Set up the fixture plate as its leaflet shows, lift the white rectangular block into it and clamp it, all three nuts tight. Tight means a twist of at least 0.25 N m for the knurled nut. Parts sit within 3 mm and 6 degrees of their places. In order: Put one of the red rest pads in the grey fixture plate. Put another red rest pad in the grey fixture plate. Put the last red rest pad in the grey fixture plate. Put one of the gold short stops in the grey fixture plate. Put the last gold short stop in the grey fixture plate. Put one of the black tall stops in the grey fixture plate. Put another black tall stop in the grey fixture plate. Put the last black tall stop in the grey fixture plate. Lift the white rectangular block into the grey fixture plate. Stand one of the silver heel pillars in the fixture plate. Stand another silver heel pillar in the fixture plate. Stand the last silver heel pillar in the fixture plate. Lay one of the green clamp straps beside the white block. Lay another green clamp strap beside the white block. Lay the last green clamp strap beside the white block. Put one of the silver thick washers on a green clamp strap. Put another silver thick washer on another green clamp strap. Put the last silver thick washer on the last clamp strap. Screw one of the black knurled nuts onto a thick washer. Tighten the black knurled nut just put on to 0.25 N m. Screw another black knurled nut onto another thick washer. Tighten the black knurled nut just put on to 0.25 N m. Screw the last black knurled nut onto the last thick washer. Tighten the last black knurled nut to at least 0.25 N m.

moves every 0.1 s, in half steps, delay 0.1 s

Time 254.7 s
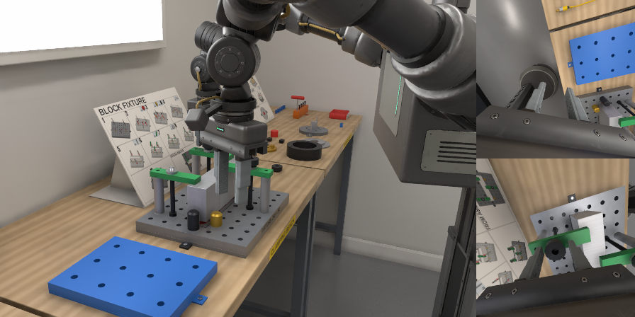C519 R481592544501600500594499466049e525498578 L499574415500600500435500576039e509485358

R500500500500382500500e501494498
R500500500500382500500
R500500500500384500500e501502502
R500500500500384500500
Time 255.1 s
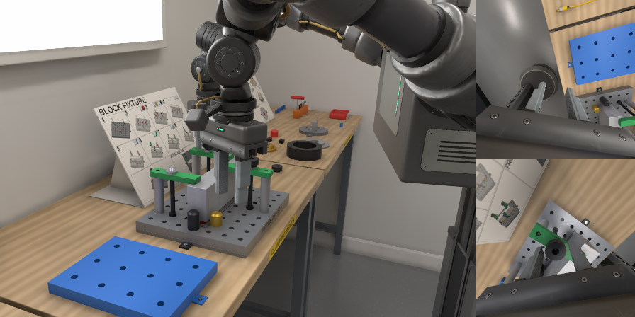C519 R481592544500600501586499551049e525496577 L499574415500600500435500576039e508485358

R500500500500384500500e501502502
R500498500500382500500
R500500500500384500500e501504504
R500500500500382500500
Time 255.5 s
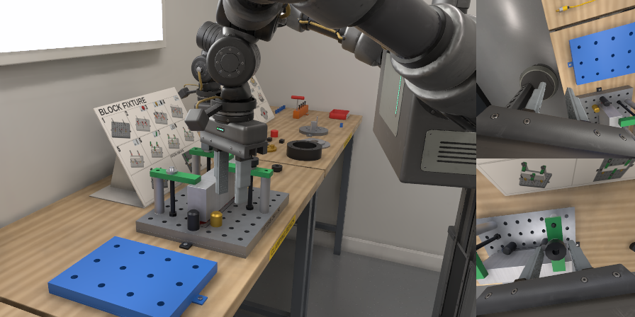C519 R481592544500600501516499599049e526496577 L499574415500600500435500576039e509485358

R500502500500384500500e501504504
R500500500500382500500
R500500500500382500500e501500502
R500498500500384500500e499504502
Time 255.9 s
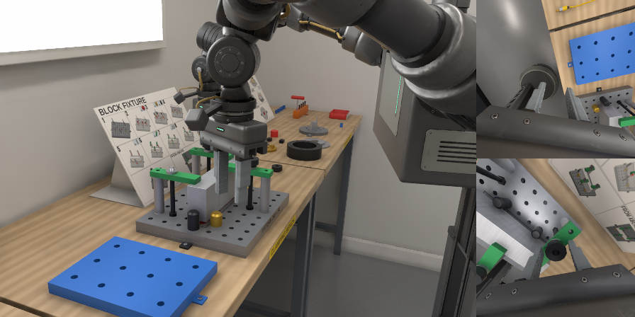C519 R481593544499600500435499576049e526496578 L499574415500600500435500576039e509485358

R502500501501384498500
R500500500500382500500e500500500
R500498500500382500500
R502500501500390500476
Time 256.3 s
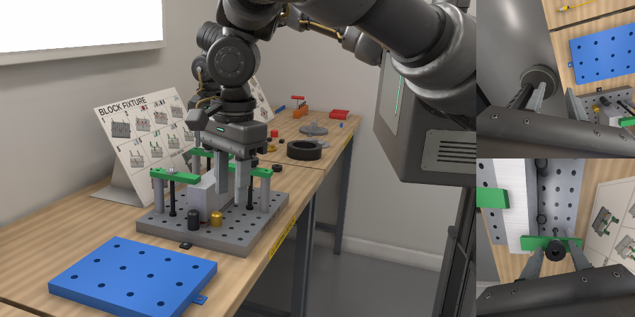C519 R481593544499600500400499499049e526496578 L499574415500600500435500576039e509485358

R500500500500430500500
hold
R500498500500496500500
R500498500500508500500
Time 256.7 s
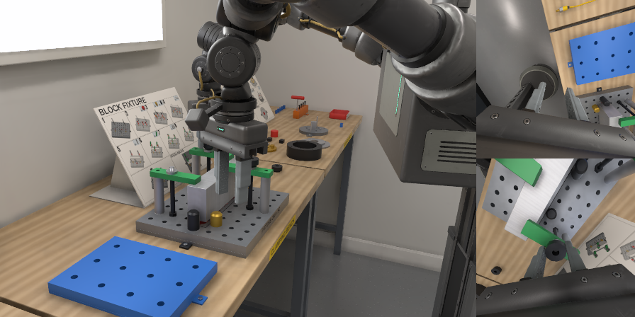C519 R481593544500600500409499458037e526494577 L499574415500600500435500576039e509485358

R500498500500548500500
R500498500500592500500
R500500500500614500500
R500498500500614500500
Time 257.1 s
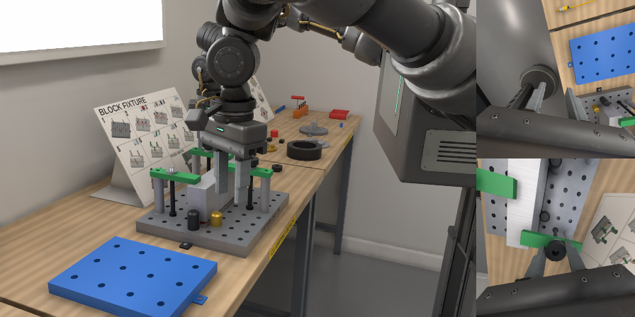C519 R481593544500600500400500503037e526496578 L499574415500600500435500576039e509485358

R500498500500614500500
R500498500500616500500
R500498500500616500500
R502498501499616502500e499512504
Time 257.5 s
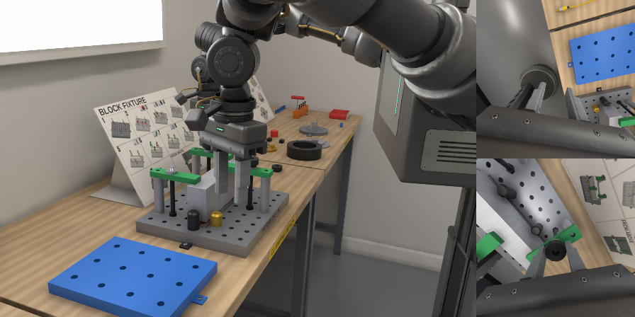C519 R481593544500600500437500578037e526501580 L499574415500600500435500576039e509485358

R502498501499616502500e501494498
R502498499500616500500
R502500499500616500500e499500498
R502500499500616500500e499498498
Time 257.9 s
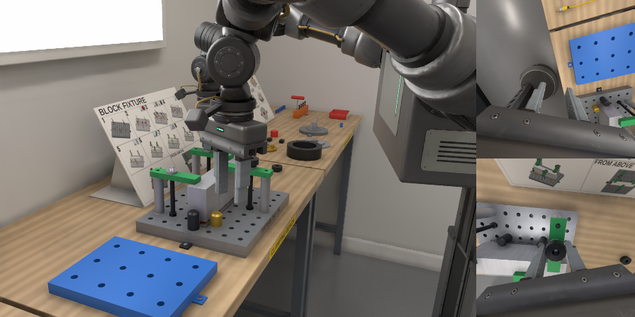C519 R481593545500600500518500598037e526502581 L499574415500600500435500576039e509485358

R502500499500616500500e499498498
R502500499500616500500e499500498
R502500499500614500500
R501498498500616500500e499500498
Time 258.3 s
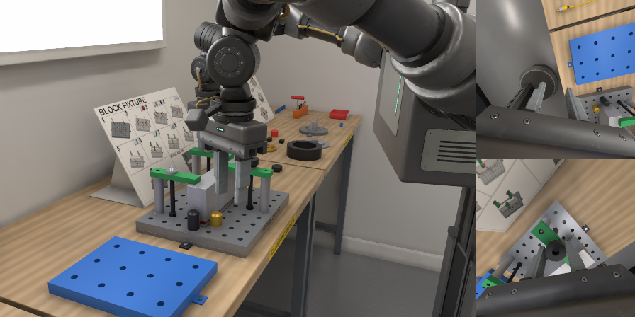C519 R481593545500600501587500550037e525502580 L499574415500600500435500576039e508485358

R501498498500616500500e501496498
R501498496500616500500e500500500
R501498498500616500500e500498500
R501498498500616500500
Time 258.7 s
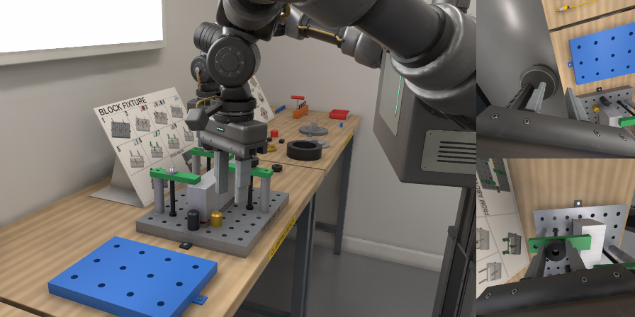C519 R481593545501600500594499466037e525502580 L499574415500600500435500576039e509485358

R501498498499614502500e502496501
R501498498499608502500
R499498498500570500500
hold
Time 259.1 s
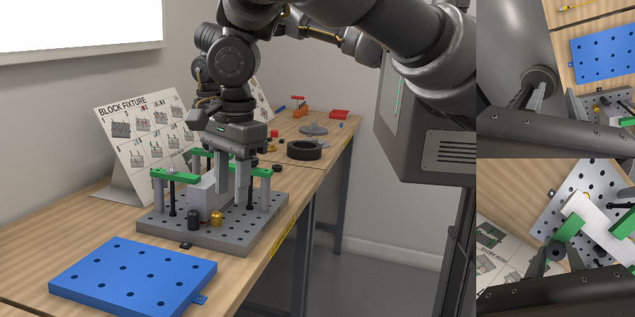C519 R481593545501600500543499410037e526502580 L499574415500600500435500576039e509485358

hold
hold
R501498498500502500514
R501498498500502500512
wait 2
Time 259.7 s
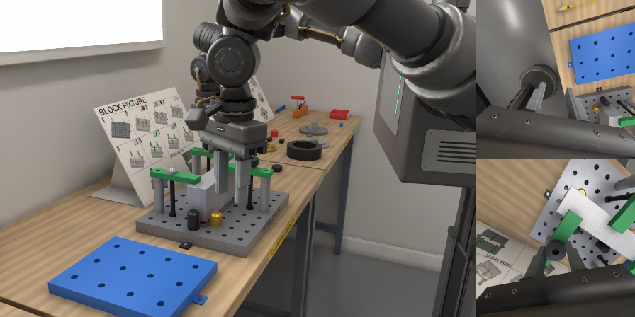C519 R481593545501600500539499408041e525503580 L499574415500600500435500576039e509485358

hold
hold
R501494502
R502480501
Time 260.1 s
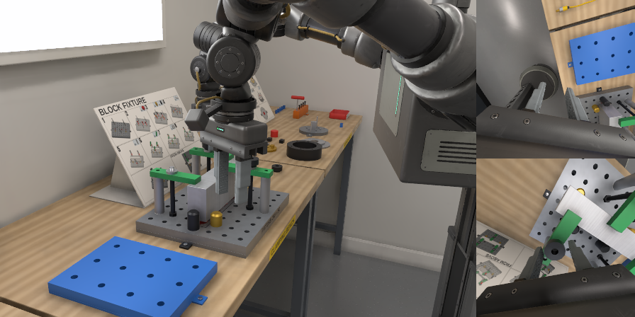C519 R481593544501600500538499408049e525503580 L499574415500600500435500576039e509485358

R505458505499492502500e514458502
R514438516500480500500e528432505
R533438533500460500506e541436523
R550462553500436500500
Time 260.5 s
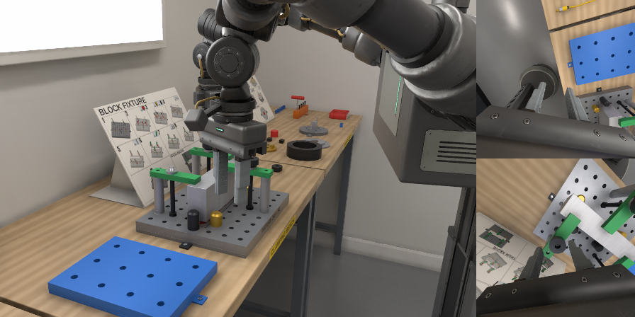C519 R483583547501600500548499412049e528495581 L499574414500600500435500576039e509485358

R557484565500422500500
R558498569501418498500
R559500567501418498500
R559500565500418500500e563492552
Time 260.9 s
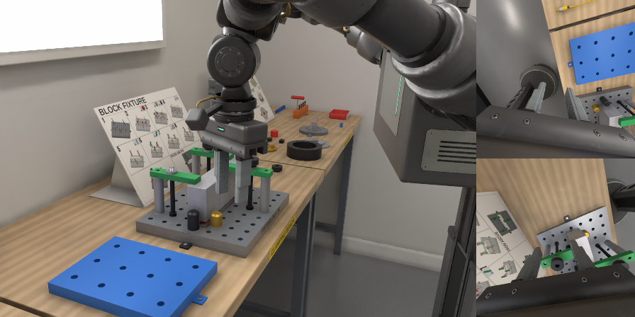C519 R495580561500600500588500452055e540489592 L499574415500600500435500576039e509485358

R562498564500416500500e567492551
R562498564500418500500e566498546
R559500567501418498500
R558502569501418498500
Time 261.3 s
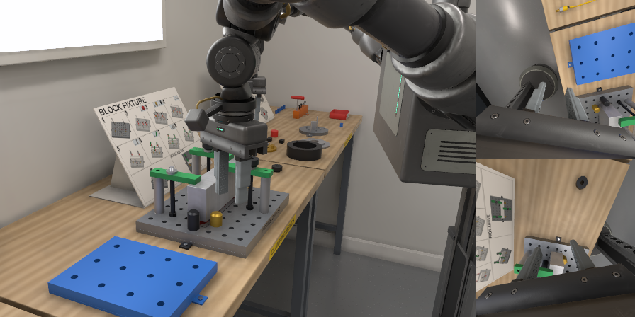C519 R508579574500600500599500512055e555488604 L499574414500600500435500576039e509485358

R559500565500418500500
R561500566502416501500
R561506566502416501500e577522537
R560514563501418498500e572524531
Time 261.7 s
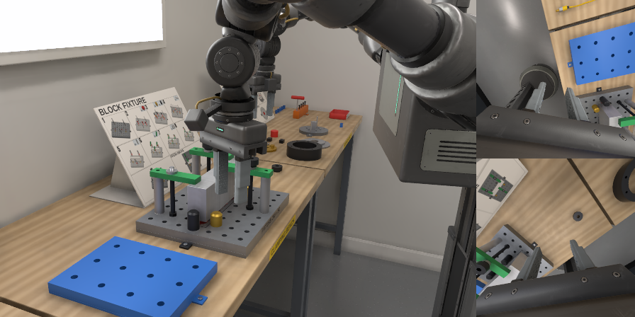C519 R521580589499600500574500567055e572492614 L499574415500600500435500576039e509485358

R558534563501420498500e570542533
R552562561500424500500e562566533
R543592549500440500500e544584528
R525612529502464501500e520586520
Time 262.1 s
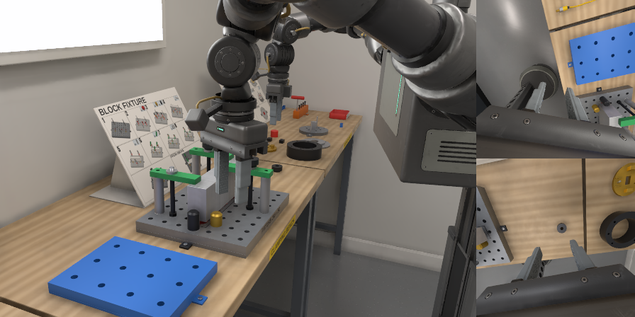C519 R533590602500600500526500597055e587502621 L499574414500600500435500576039e509485358

R511616513502484501500e496576509
R503608503e488562505
R501586498e485548500
R499558498e490536499
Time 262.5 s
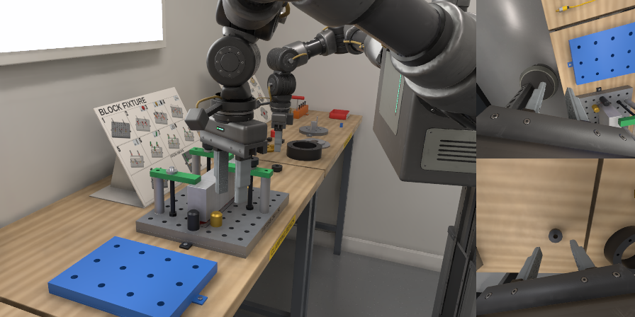C519 R536614605500600500514500599055e588518624 L499574415500600500435500576039e508485358

R499530498e494518498
hold
R499502498500500500500
hold
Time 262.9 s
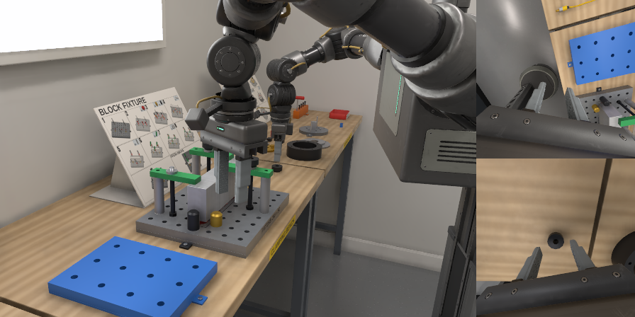C519 R536619605499600500514500599055e586522623 L499574415500600500435500576039e509485358

hold
hold
R501510502
R503522503
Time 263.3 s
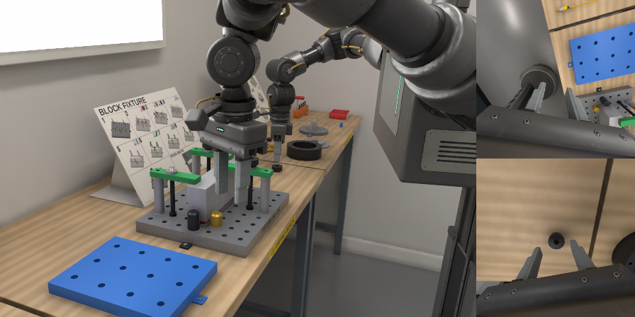C519 R535620605500600500514500599055e586522623 L499574415500600500435500576039e509485358

R502534501e496522499 Le501500498
R502542501
R502540501
R500526500
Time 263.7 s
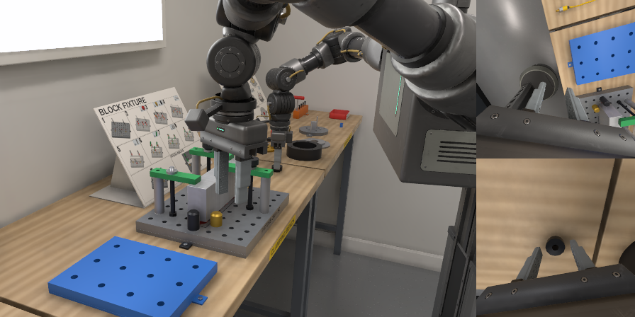C519 R536628605500600500514500599055e585526623 L499574415500600500435500576039e509485358

R500512500
R500504500
hold
R501500498500500500470
hold
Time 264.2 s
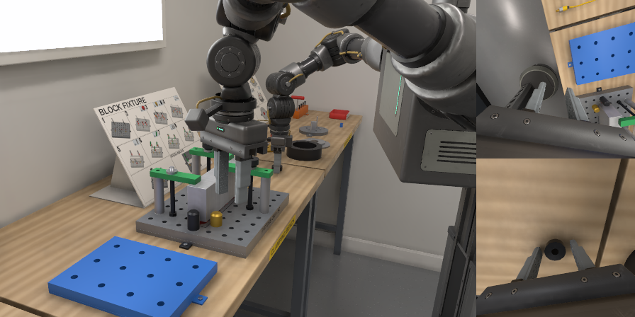C519 R536630605500600500514500599055e583527623 L499574415500600500435500576039e509485358

hold
hold
hold
hold
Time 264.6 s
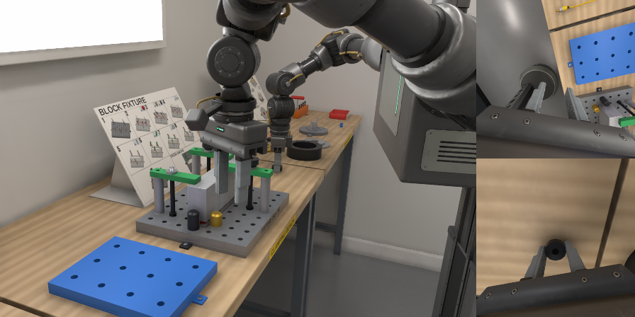C519 R536630605500600500514500599036e583527623 L499574415500600500435500576039e509485358

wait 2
R500486500
R500466500
R500438500
R500412500
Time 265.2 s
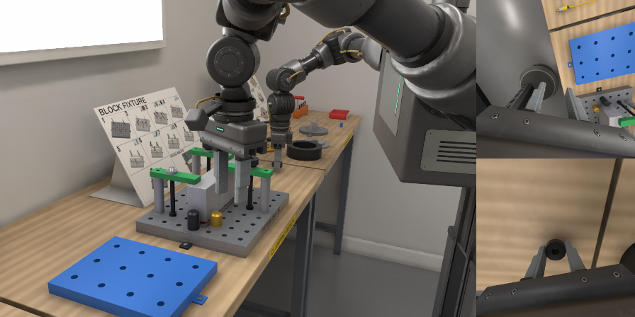C519 R536626605500600500514500599036e585526623 L499574415500600500435500576039e509485358

R500388500
R499380498e522462504
R496392493501496498500e506456500
R491406487501492498500e491444494
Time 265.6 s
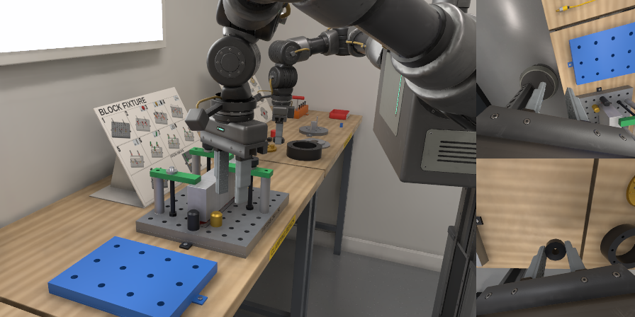C519 R536602605499600500514500599036e591520624 L499574415500600500435500576039e509485358

R483412477501488498500e484434492
R467416454500474500500e458428481
R451428427501460498500e435418473
R439454410501450498500e410422458
